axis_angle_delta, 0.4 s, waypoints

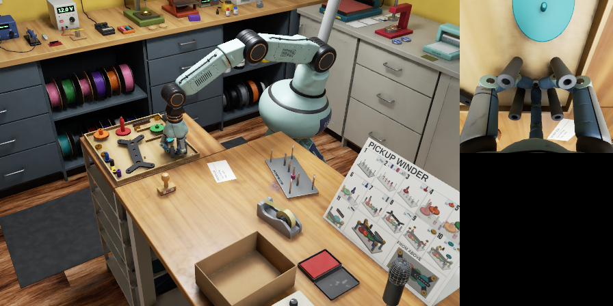R -364 -596 808, 0 0 -100, 84 54 0, 10, tips 0 -15 132, 11 7 132, -11 6 132. Base. Camera 546 -1802 1824, -40 72 -56, 87 49 1

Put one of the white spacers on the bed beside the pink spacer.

position: 0.0 0.0 0.3; gripper: 0.0; thumb: 0.0 0.2 -0.1; index: -0.4 -0.2 -0.3; middle: 0.4 -0.2 -0.2
